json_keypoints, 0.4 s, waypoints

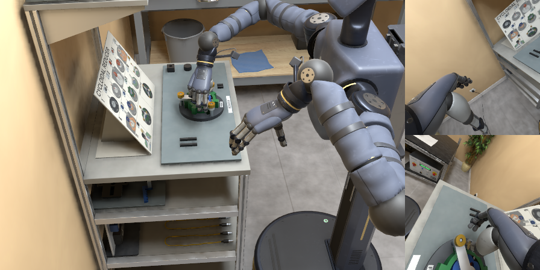R 458 -195 89, 0 0 -100, 32 95 0, 25, tips 11 29 123, 24 69 125, 7 69 125, -10 40 66, -22 39 60. L 340 301 335, 0 0 -100, -100 0 0, 96, tips 15 12 123, 21 -106 124, 4 -106 125, -13 -107 122, -28 -104 102. Base. Camera 481 1111 1053, -1 -76 -65, -100 3 -2
{"right": {"points": [458.4, -194.4, 209.4, 451.3, -216.0, 89.4, 465.6, -173.2, 89.4], "thumb": [10.9, 29.0, 123.4], "index": [23.7, 68.9, 125.2], "middle": [6.6, 69.2, 125.4], "ring": [-9.6, 40.0, 66.3], "little": [-21.6, 39.2, 59.5]}, "left": {"points": [339.8, 300.8, 455.4, 281.7, 300.8, 335.4, 397.7, 300.7, 335.4], "thumb": [15.1, 12.0, 123.1], "index": [21.1, -105.7, 124.2], "middle": [4.0, -106.2, 125.3], "ring": [-12.5, -106.9, 121.6], "little": [-28.1, -104.4, 102.2]}, "base": [0.0, 0.0, 0.000]}

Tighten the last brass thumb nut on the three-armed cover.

{"right": {"points": [438.8, -210.9, 206.7, 431.0, -234.8, 86.8, 446.7, -187.7, 86.7], "thumb": [14.6, 24.1, 124.4], "middle": [6.6, 69.1, 125.4], "ring": [-9.6, 40.0, 65.8], "little": [-21.4, 39.3, 59.6]}, "left": {"points": [339.9, 300.8, 455.4, 281.8, 300.8, 335.5, 397.8, 300.7, 335.4]}}
